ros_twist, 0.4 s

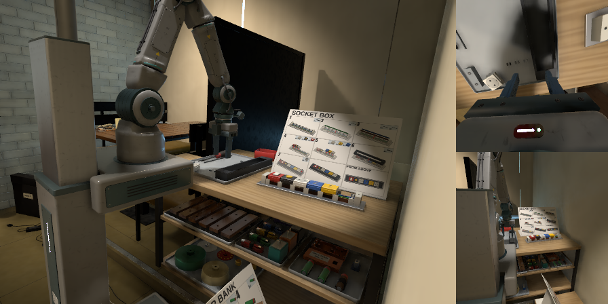R 357 -74 94, 1 0 -100, -6 -100 0, 55. Base. Camera -367 -729 323, 74 64 -22, 66 -75 5

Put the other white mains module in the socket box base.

twist: {linear: {x: -0.041, y: 0.176, z: 0.002}, angular: {x: 0.02, y: -0.01, z: 0.61}}
gripper: {position: 0.055}
cmd_vel: {linear: {x: 0.000, y: 0.000}, angular: {z: 0.000}}
